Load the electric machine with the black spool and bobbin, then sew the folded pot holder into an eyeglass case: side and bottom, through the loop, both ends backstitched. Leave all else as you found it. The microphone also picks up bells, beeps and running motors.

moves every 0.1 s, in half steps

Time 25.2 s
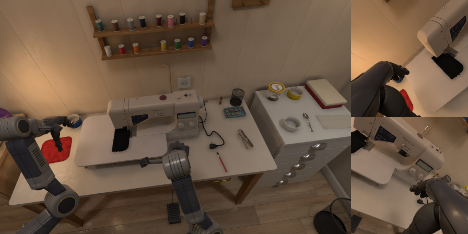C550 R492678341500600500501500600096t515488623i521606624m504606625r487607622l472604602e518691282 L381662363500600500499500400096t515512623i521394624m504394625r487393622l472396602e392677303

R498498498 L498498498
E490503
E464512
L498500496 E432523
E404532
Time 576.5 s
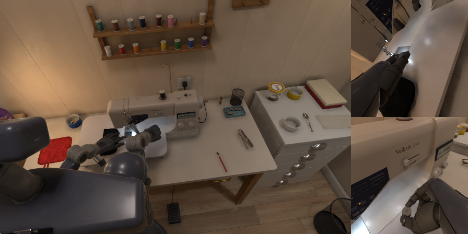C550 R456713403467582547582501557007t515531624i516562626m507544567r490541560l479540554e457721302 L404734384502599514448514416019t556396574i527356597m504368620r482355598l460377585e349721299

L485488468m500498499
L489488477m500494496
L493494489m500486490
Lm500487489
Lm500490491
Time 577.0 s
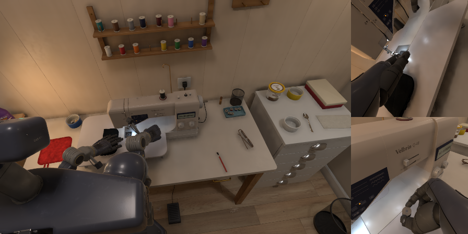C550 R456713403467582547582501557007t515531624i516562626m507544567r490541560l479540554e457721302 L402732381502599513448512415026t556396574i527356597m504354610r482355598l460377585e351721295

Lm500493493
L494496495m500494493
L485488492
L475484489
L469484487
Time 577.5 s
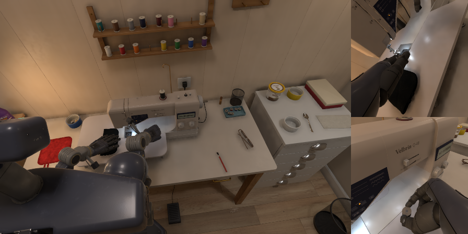C550 R456713403467582547582501557007t515531624i516562626m507544567r490541560l479540554e457721302 L399730380502599513448512415029t556396574i527356597m504347602r482355598l460377585e353721293

R494502497 L467488486
R484504498500504500500 L461492486500502500500
R474506499500508500500 L458494483500504500500
R470508501500508500500 L454494483502506500500
R470510501500508500500 L449494484502506498500
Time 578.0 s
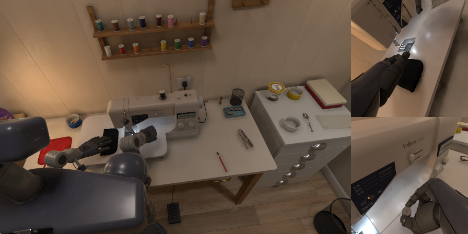C550 R450715403469582548585501552007t515531624i516562626m507544567r490541560l479540554e459721303 L387727375503599514445514417030t556396574i527356597m504347602r482355598l460377585e359720284

R468512500500510500500 L447496484502506498500
R464514500500512500500 L450498482502506500500
R460514500500512500500 L452500483500504500500
R458516501500512500500 L455500485500504500500
R455516503500512500500 L459500487500504500500
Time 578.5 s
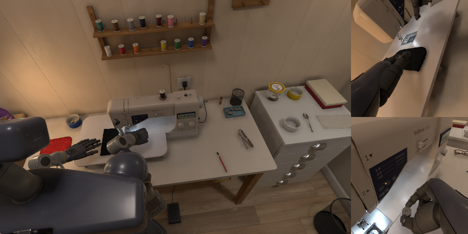C550 R441719403475582552590501543007t515531624i516562626m507544567r490541560l479540554e468721313 L375727371505599515442515420030t556396574i527356597m504347602r482355598l460377585e365719279

R457516503500512500500 L463498490500504500500
R457514505498510502500 L467498492500504500500
R459514508498508502500e511484568 L477500493
R463512510500508500500
R468510513500508500500 L498500498
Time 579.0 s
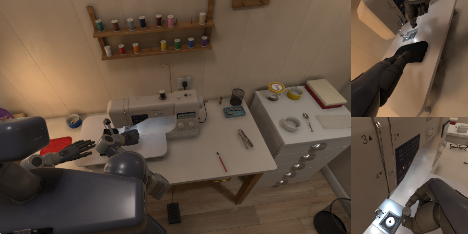C550 R430723406480582554594501534007t515531624i516562626m507544567r490541560l479540554e472717331 L368727370505599515440515422030t556396574i527356597m504347601r482355598l460377585e366719281

R470508513500506500500 L500498498500500500500
R473508511500504500500
R475508507500504500500
R483506504 L500500498
R494502501
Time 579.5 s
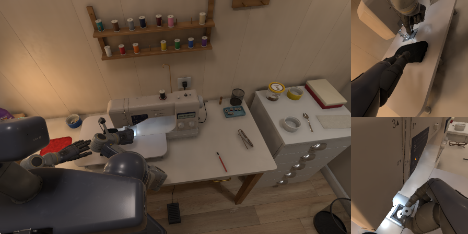C550 R423725409482582555596501530007t515531624i516562626m507544567r490541560l479540554e468715339 L367727370505599515440515422030t556396574i527356597m504347601r482355598l460377585e366719281

R500498500500500502500
hold
hold
R500500502
R500502504
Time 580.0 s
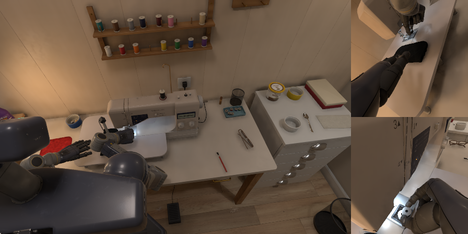C550 R423725409482582554596502529007t515531624i516562626m507544567r490541560l479540554e468715339 L368727370505599515440515422030t556396574i527356597m504347601r482355598l460377585e366719281

R499502506
R499500506
R497500506
R497502506
R497504506
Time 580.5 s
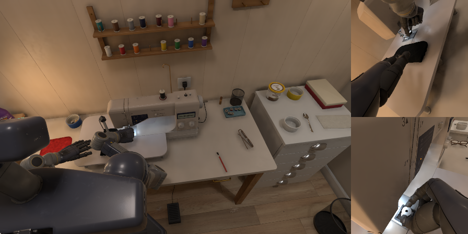C550 R422726411482582554596502530007t515531624i516562626m507544567r490541560l479540554e468714341 L368727370505599515440515422030t556396574i527356597m504347601r482355598l460377585e366719281

R500504504
R500504502
R500504500
R500506500
R502506500
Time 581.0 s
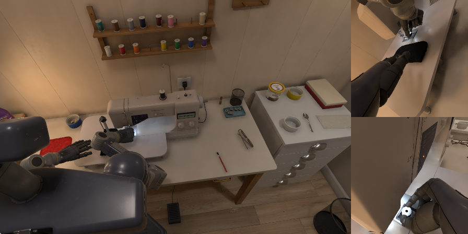C550 R422728412482582554596502530007t515531624i516562626m507544567r490541560l479540554e467714341 L368727370505599515440515422030t556396574i527356597m504347601r482355598l460377585e366719281

R502506498
R500506498
hold
hold
hold
Rt501503499i500498499
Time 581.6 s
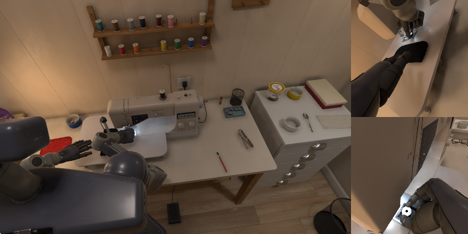C550 R422729412482582554596502530007t515531624i516562626m507544567r490541560l479540554e467715340 L368727370505599515440515422030t556396574i527356597m504347601r482355598l460377585e366719281

Rt499500500i500499500
Rt500498500i500501500
Rt500497500i500503500
Rt500496500i500504500
Rt500493500i500508500m500500502r500500502l500500501
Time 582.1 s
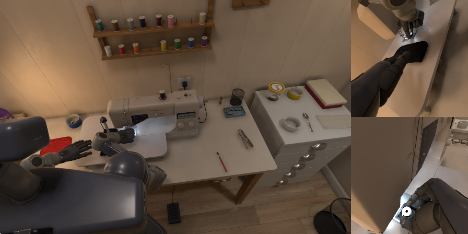C550 R422729412482582554596502530011t515529624i516565626m507543567r490541560l479540554e467715340 L368727370505599515440515422030t556396574i527356597m504347601r482355598l460377585e366719281

Rt500491500i500509500m500499503r500499503l500499502
Ri499507500m500499504l500499504
Rm499500505r500500502l500499503
Rt500499500r500500502
Rl500500501
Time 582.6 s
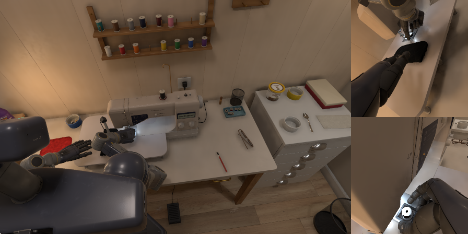C550 R422729412482582554596502530025t515519624i515574626m506543574r491540564l478539559e467715340 L368727370505599515440515422030t556396574i527356597m504347601r482355598l460377585e366719281

Rm500501501r499500502
Rl500500501
Rr500500501
Ri500501499
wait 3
R500488496i500499501
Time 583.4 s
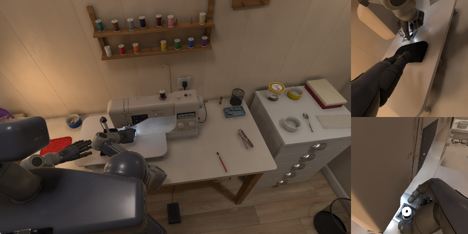C550 R422729412482582554596502530025t515519624i515575625m506544574r490540566l478539559e467715340 L368727370505599515440515422030t556396574i527356597m504347601r482355598l460377585e366719281

R501478494
R501474494
R501476494
R503480492500498500500e505496511
R507480489500496500500
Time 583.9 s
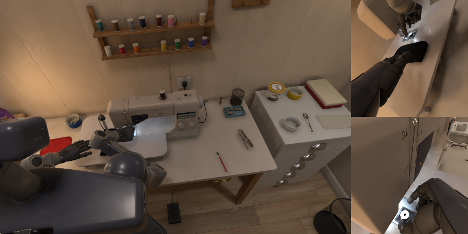C550 R422722411481582554595502531025t515519624i515574626m506544574r490540566l478539559e468714342 L367727370505599515440515422030t556396574i527356597m504347601r482355598l460377585e366719281

R514480485500494500500
R516480482500494500500
R523482478500494500500
R529486475500492500500
R533488475
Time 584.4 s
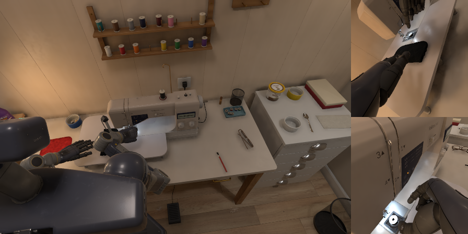C550 R428718406478582553593502536025t515519624i515574626m506544574r490540566l478539559e471716336 L368727370505599515440515422030t556396574i527356597m504347601r482355598l460377585e366719281

R537490476500494500500
R535494476500494498500
R533496477500496498500e500512442
R530496479502496500500e493512439
R526498481e481512437
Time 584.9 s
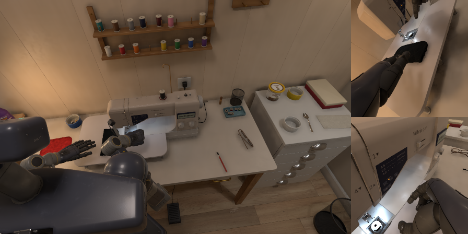C550 R437717400476582552591501541025t515519624i515574626m506544574r490540566l478539559e472720320 L368727370505599515440515422030t556396574i527356597m504347601r482355598l460377585e366719281

R513498487500498500500e482506462
Re493500489
hold
hold
hold
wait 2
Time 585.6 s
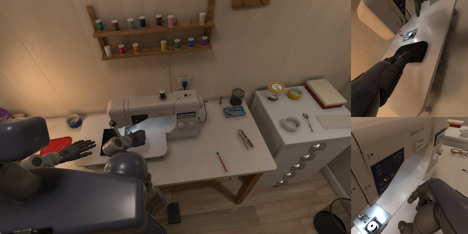C550 R439716399475582552591502542025t515519624i515574626m506544574r490540566l478539559e470721315 L368727370505599515440515422030t556396574i527356597m504347601r482355598l460377585e366719281

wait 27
Ri500501500
Rt515506500i500511500m500499504r500500501
Rt541527492i501531495m499509530r499500517l501499506
Rt551548477i506553483m497551551r496527548l497508530
Rt534561461i508549478m498596530r493579546l487543543
Rt502559456i509534478m500593497r494597513l478575522
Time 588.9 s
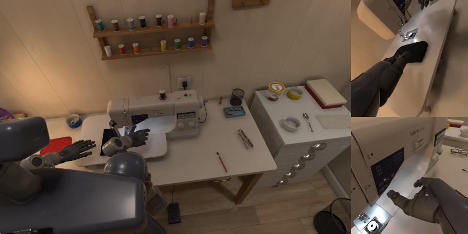C550 R439716399475582552591502542031t571565603i520627612m504595627r486570617l475549593e470721315 L368727370505599515440515422030t556396574i527356597m504347601r482355598l460377585e366719281

Rt487538472i506514488r496573482l485572494
Rt491515488i503504496m501516488r500522488l494535487
Rt496500501i498490510m499500500r500503498l500509493
Rt497486510i491461525m499458518r501479512l500496503
Rt488472514i491430526m500412503r504430509l507462513
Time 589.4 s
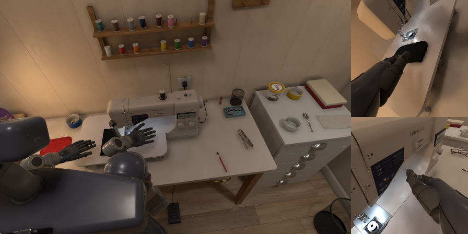C550 R439716399475582552591502542019t559597580i522626613m504636616r483632609l459616591e470721315 L368727370505599515440515422030t556396574i527356597m504347601r482355598l460377585e366719281

Rt476461508i495424512m502408466r506408474l516428495
Rt469459495i499451501m503445450r506433450l516433467
Ri501479497r502476456l504464461
Rr501497482l505492477
Rt495495498i501496499m500500497r500500494l503500494
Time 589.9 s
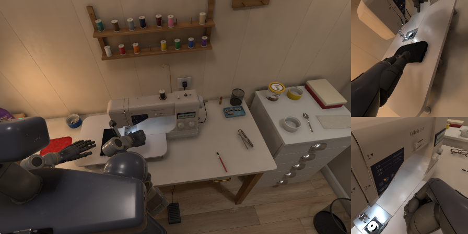C550 R439716399475582552591501542000t526548582i516553626m506544576r490540569l476538566e470721315 L368727370505599515440515422030t556396574i527356597m504347601r482355598l460377585e366719281

Rt498498499r500500498l502500495
R502498498506500503500t498498499i500497499m500500499
R502494498511500505500t498498499i500497499
R500492498513498506500l500500499e415500414
R502490500513498506500e403490411
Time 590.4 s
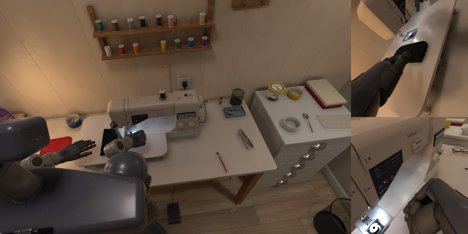C550 R439715399472578556591502542000t522544580i517548625m506544574r490540566l478538560e459721302 L368727370505599515440515422030t556396574i527356597m504347601r482355598l460377585e366719281

R504492500515500506500t499500500
R506492503517500508500
R504494502519498508500
R506492505521498508500
R504492504523498511500
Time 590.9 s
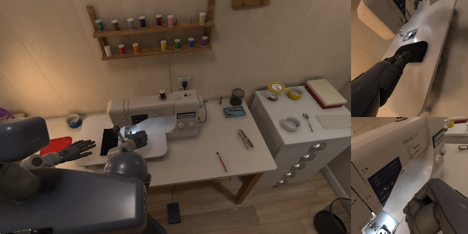C550 R440713401466565567590502544000t521544580i517548625m506544574r490540566l478538560e445716285 L368727370505599515440515422030t556396574i527356597m504347601r482355598l460377585e366719281

R501492506523498511500e492484463
R501494506523498511500e507490471
R503494508523498511500e511492475
R503494508521500510500e504492480
R501496510521500508500e504494486
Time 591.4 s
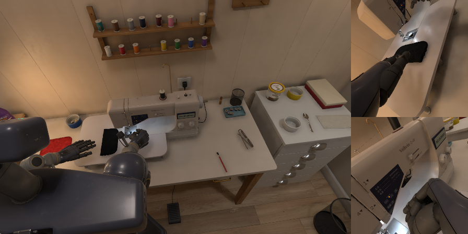C550 R440711404459548578589501546000t521544580i517548625m506544574r490540566l478538560e445713277 L368727370505599515440515422030t556396574i527356597m504347601r482355598l460377585e366719281

R499498512519498508500
R500496514517498508500
R502496514515500508500
R500498514515500508500e502502504
R498498514513498506500e508504505
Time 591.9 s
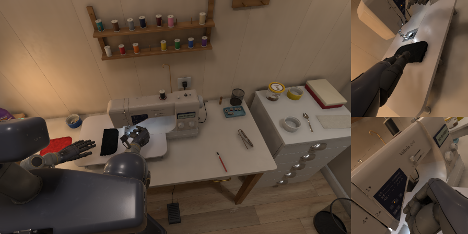C550 R440710408455530584588501547000t521544580i517548625m506544574r490540566l478538560e445713277 L367727370505599515440515422030t556396574i527356597m504347601r482355598l460377585e366719281

R499498512511498505500e505504507
hold
R500500500
hold
R500498498
R500498500
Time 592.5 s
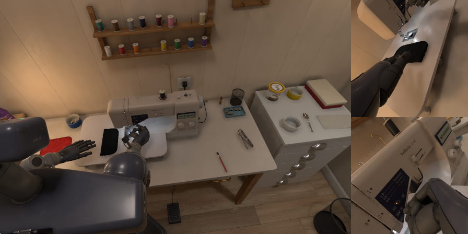C550 R439709410454524585588500548000t521544580i517548625m506544574r490540566l478538560e445713278 L368727370505599515440515422030t556396574i527356597m504347601r482355598l460377585e366719281

R500498504
R501498508
R499498510
R497500510
hold
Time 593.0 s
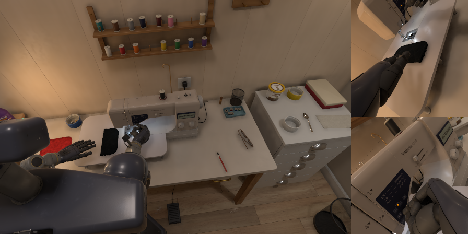C550 R440709412454524585588500547000t521544580i518545623m506544574r490540566l478538560e447715280 L368727369505599515440515422030t556396574i527356597m504347601r482355598l460377585e366719281

hold
R496498498
R497498492
R499500488i499503501
R502500486i500503501
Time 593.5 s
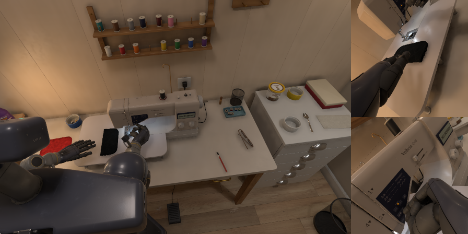C550 R439709411454524585588500548000t521544580i517548624m506544574r490540566l478538560e446714279 L367727370505599515440515422030t556396574i527356597m504347601r482355598l460377585e366719281

R501498490502500500500i500501500
hold
Ri500499500
hold
hold
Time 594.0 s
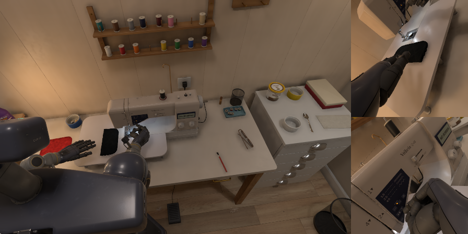C550 R439709410454524585588500548000t521544580i517548625m506544574r490540566l478538560e445713277 L367727370505599515440515422030t556396574i527356597m504347601r482355598l460377585e366719281

R494500497
R488500497
R486500496
R488500497500498500500
R492500497
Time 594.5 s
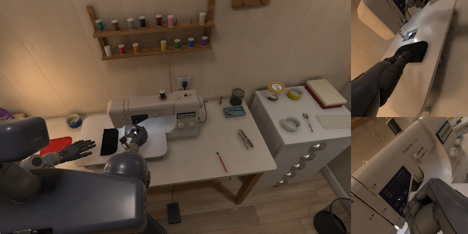C550 R437709410454524585588500548000t521544580i517548625m506544574r490540566l478538560e444713277 L367727370505599515440515422030t556396574i527356597m504347601r482355598l460377585e366719281

hold
hold
R502498504
R501498510
R499500512
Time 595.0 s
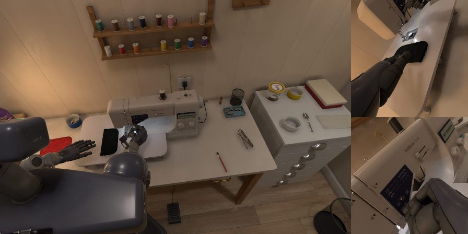C550 R436709411453524585587500548000t521544580i517547624m506544574r490540566l478538560e445713279 L368727370505599515440515422030t556396574i527356597m504347601r482355598l460377585e366719281

R499500510
R497500506
Ri499503501
R496498498i499504501
R497498492i499505502
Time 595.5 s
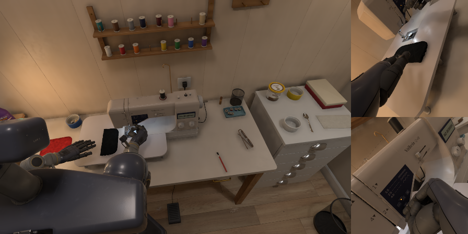C550 R436709411453524585587500548000t521544580i517547624m506544574r490540566l478538560e445714280 L368727369505599515440515422030t556396574i527356597m504347601r482355598l460377585e366719281

hold
Ri500501500
R499500506i500501500
R499500512
hold
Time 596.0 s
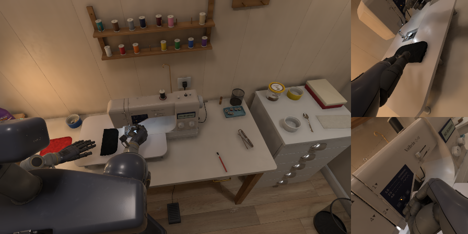C550 R436710412453524585588500548000t521544580i518545623m506544574r490540566l478538560e445714280 L368727369505599515440515422030t556396574i527356597m504347601r482355598l460377585e366719281

R496498504500500500500
R496498500i499505502
R497498494
R499498488i499505502
R502500486
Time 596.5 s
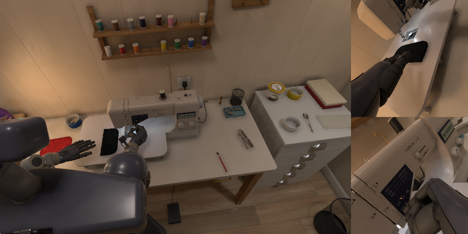C550 R436709410453524585588500548000t521544580i517550625m506544574r490540566l478538560e444713278 L367727370505599515440515422030t556396574i527356597m504347601r482355598l460377585e366719281

Ri500501500
Ri500498499
Ri500498499
hold
Ri500499500
hold
R500498496498500500500
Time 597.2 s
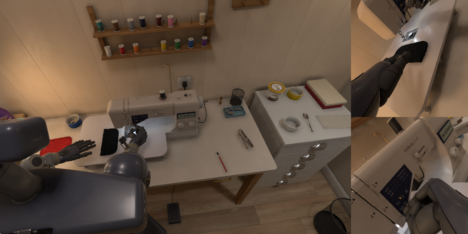C550 R436710410453524585588500548000t521544580i517548625m506544574r490540566l478538560e444713277 L367727370505599515440515422030t556396574i527356597m504347601r482355598l460377585e366719281

R501500494494502497500
R501500490492502497500
R499500488491502495500
R497502488489504495500
R497504488487504494500
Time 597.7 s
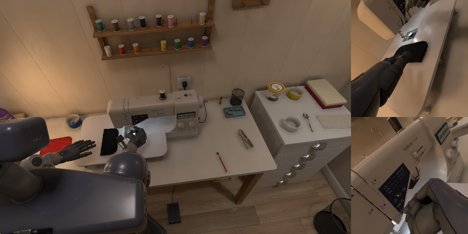C550 R436710407457534584589501546000t521544580i517548624m506544574r490540566l478538560e445713277 L368727370505599515440515422030t556396574i527356597m504347601r482355598l460377585e366719281

R497504488487504494500
R495506487485502494500
R497506488483504492500
R497508490483504492500
R497508494481504492500
